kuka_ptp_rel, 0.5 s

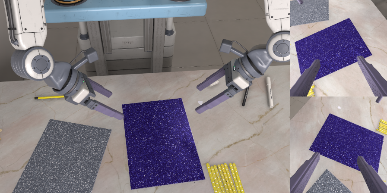R joints 1 41 104 45 55 34, 686 -53 916, -14 59 -80, 94 34 9, 80. L joints 20 43 102 39 61 26, 680 191 912, -7 -61 -79, -96 26 -11, 80. Torso joints 705. Camera 1120 -5 1475, -63 6 -78, 9 100 0

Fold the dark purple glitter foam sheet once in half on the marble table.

R: PTP_REL {A1 -0.97, A2 5.97, A3 -2.72, A4 11.43, A5 -0.95, A6 4.32}
L: PTP_REL {A1 0.33, A2 4.74, A3 -1.22, A4 9.64, A5 -0.68, A6 5.76}
